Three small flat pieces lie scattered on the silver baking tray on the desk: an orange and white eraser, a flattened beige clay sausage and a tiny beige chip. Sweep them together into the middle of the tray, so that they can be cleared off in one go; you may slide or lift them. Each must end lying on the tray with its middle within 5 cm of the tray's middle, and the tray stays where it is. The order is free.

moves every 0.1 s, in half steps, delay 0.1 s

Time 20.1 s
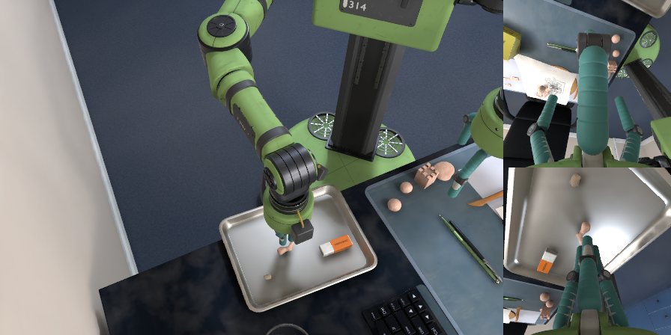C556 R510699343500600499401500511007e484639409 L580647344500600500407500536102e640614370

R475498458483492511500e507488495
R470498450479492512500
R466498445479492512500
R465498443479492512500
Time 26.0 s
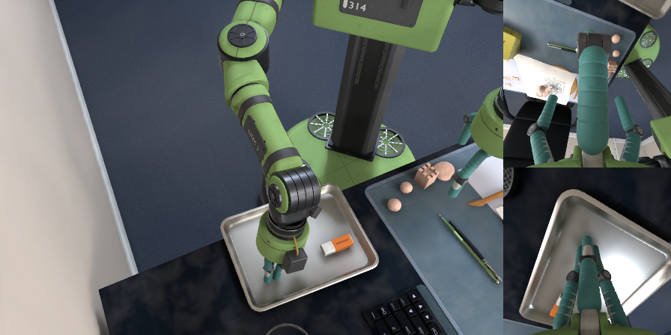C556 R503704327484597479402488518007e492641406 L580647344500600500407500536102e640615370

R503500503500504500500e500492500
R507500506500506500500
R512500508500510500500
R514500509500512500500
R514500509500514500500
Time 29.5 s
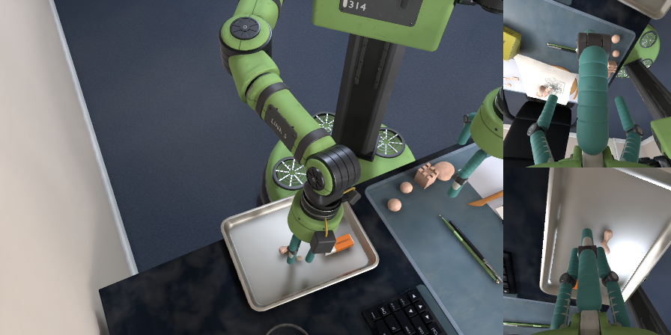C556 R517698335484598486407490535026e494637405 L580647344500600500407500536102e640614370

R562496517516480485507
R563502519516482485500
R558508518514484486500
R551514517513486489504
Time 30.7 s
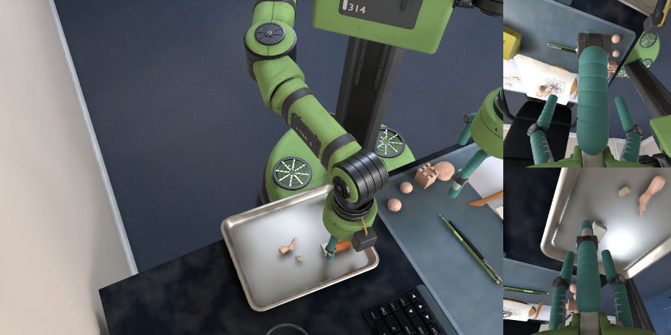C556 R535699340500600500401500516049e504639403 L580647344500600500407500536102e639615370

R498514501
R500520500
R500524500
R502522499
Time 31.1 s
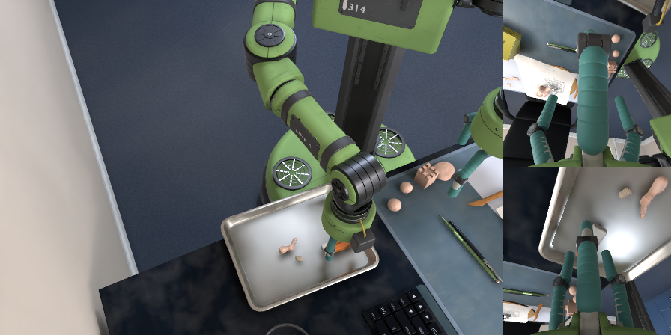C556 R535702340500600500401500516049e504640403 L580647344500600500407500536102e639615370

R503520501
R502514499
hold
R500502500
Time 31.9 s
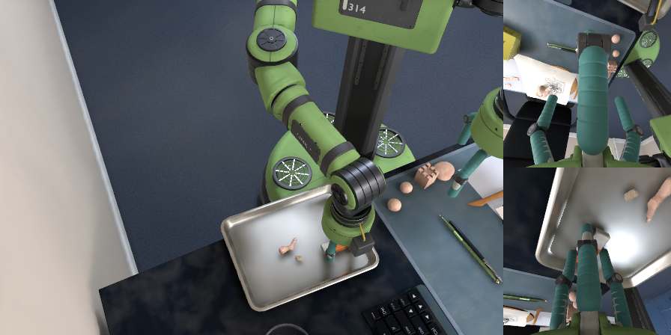C556 R535704340500600500401500516041e504642403 L580647344500600500407500536102e639615370

R500500500500500500490
hold
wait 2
R498494501
R496490501
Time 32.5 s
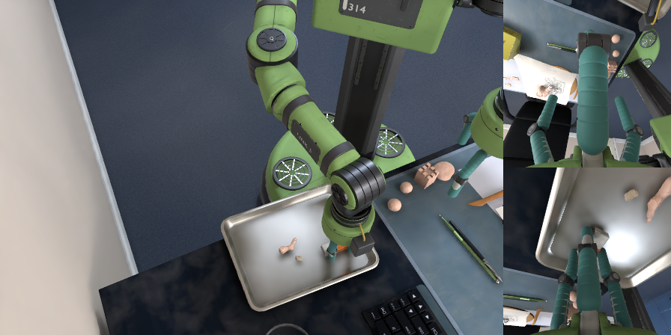C556 R535704340500600500401500516033e504642403 L580647344500600500407500536102e639615370

R494486502500496500500
R492488501500494500500
R486492503500490500500
R480494503500486500500
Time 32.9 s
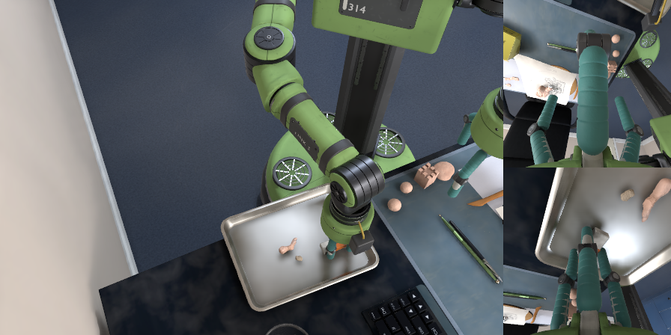C556 R534703341500600500401500514033e503641403 L580647344500600500407500536102e639615370

R474496506500482500500
R472496505500482500500
R471498507500482500500
R471500507500482500500
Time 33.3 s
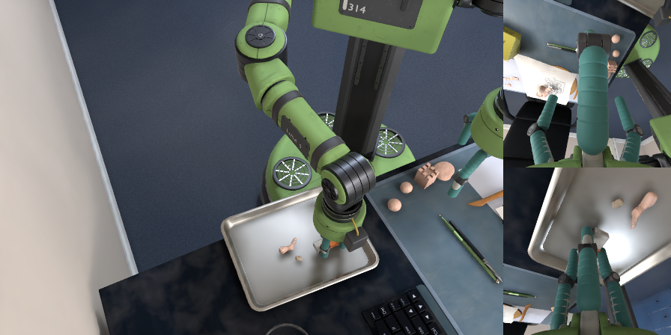C556 R531702341500600500400500505033e499641404 L580647344500600500407500536102e639615370

R471502509500482500500
R475504508500484500500
R481506505500488500500
R484508504
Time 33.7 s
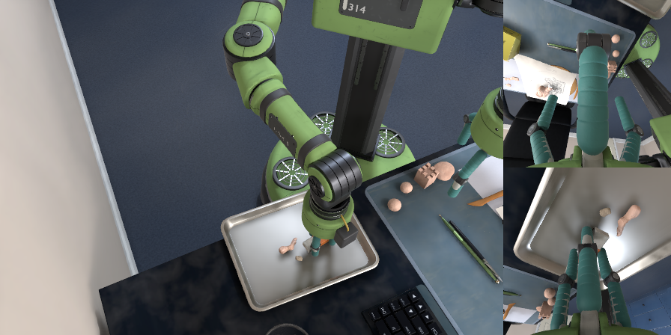C556 R525702343500600500400500494033e493641405 L580647344500600500407500536102e639615370

R490510502
R494512502
hold
R498506501
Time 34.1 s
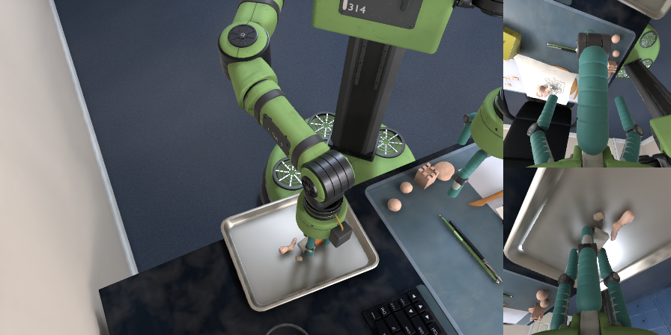C556 R524704343500600500400500492033e492642406 L580647344500600500407500536102e639615370

hold
hold
hold
R500500500500500500505
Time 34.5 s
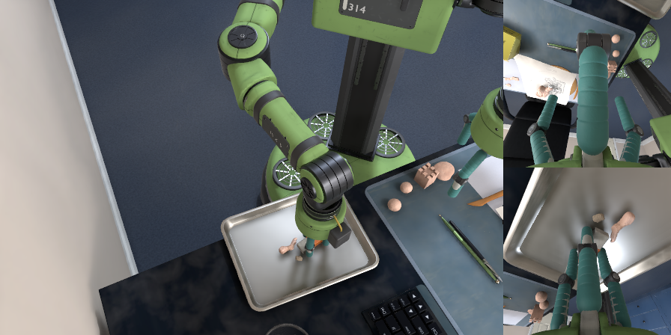C556 R524704343500600500400500492033e492642406 L580647344500600500407500536102e639615370

hold
hold
hold
R500500500500500500506
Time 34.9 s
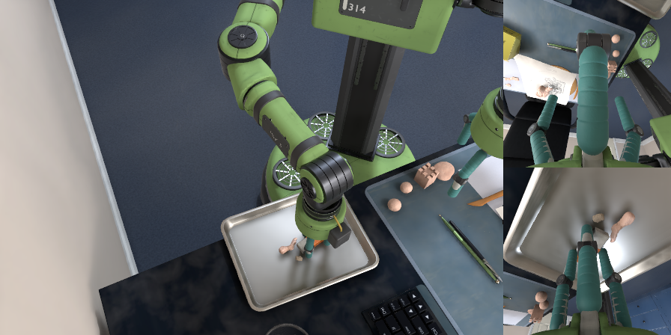C556 R524704343500600500400500492038e492642406 L580647344500600500407500536102e639615370

hold
hold
R500498500
R499492498
R500478500
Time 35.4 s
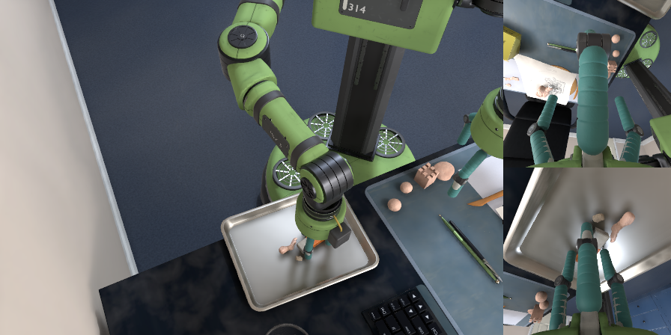C556 R524704343500600500400500492044e492642406 L580647344500600500407500536102e639615370

R500462500500500500506
R501446502
R497436503500500500514e492462501
R487432510500506500500 Le500500500
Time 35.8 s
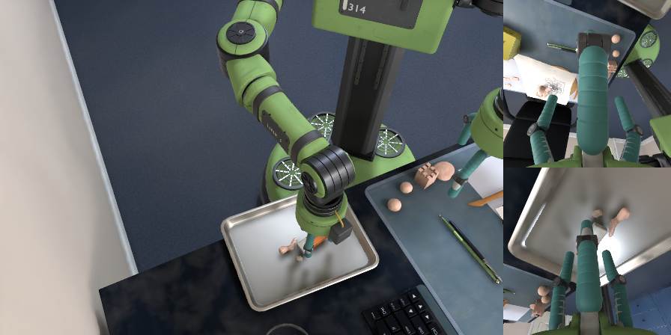C556 R524699343500600500400500492050e492640406 L580647344500600500407500536102e639615370

R473430519500512500511e462458513
R455432533500520500500 Le498508501
R441430542502524499507e427458533
R433436549502526499500 Le496508500
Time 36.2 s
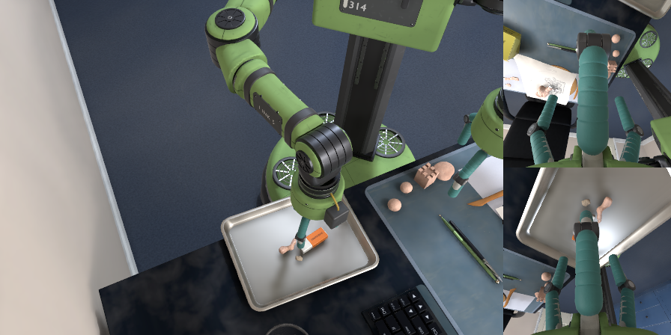C556 R519686346500600499400500500081e483632409 L580647344500600500407500536102e640615370

R430438553502524499506
R431446555500522500500e426474548
R431450555500520500503
R432458556500518500500
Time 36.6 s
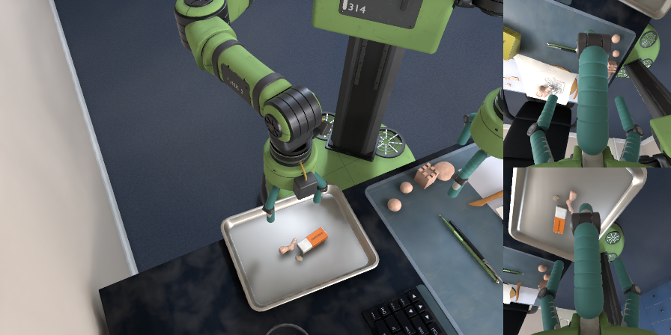C556 R509677354500600499401500512092e473629414 L580647344500600500407500536102e639615370

R434464558502518499500
R438470556502516499503
R441476553503514501504
R447482546503512501500
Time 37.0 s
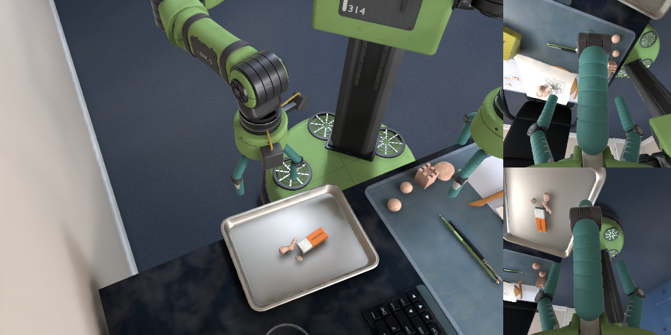C556 R497670364500600499403500523100e460626425 L580647344500600500407500536102e639616370

R454486541
R468492529502506499500
hold
hold
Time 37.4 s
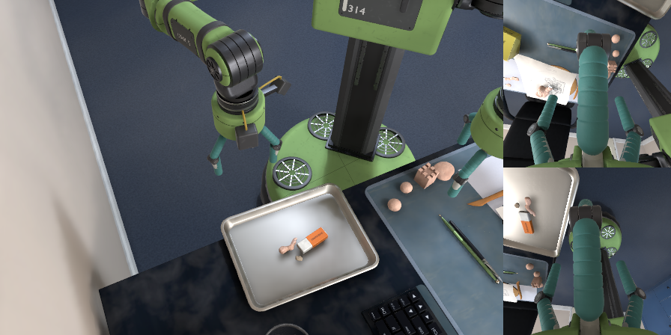C556 R490668371500600500404500528100e456625430 L580647344500600500407500536102e639616370

hold
hold
hold
hold
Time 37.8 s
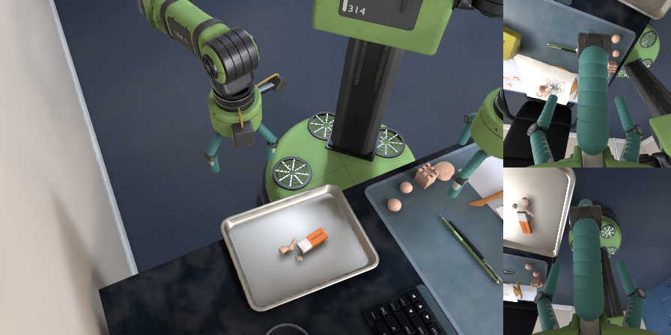C556 R489668371500600500404500528100e455626431 L580647344500600500407500536102e639616370

hold
hold
hold
hold
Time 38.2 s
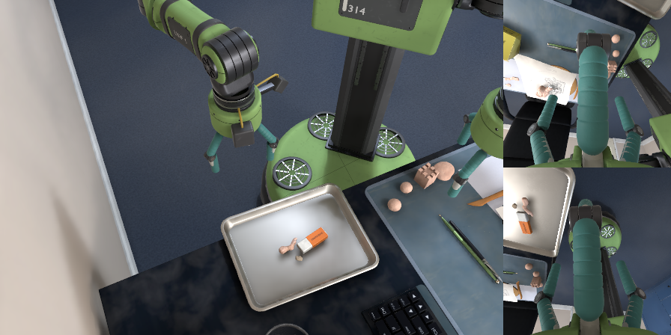C556 R489668371500600500404500528100e455626431 L580647344500600500407500536102e639616370

hold
hold
hold
hold
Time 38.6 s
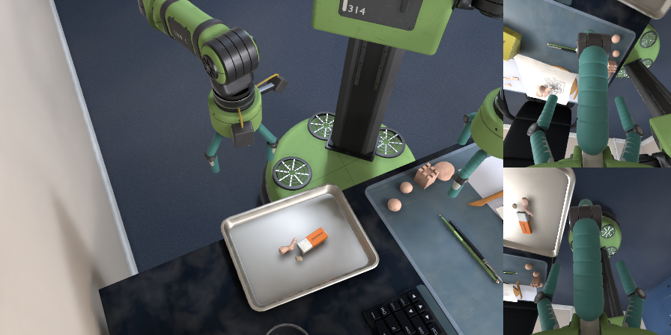C556 R489668371500600500404500528100e455626431 L580647344500600500407500536102e639616370

done
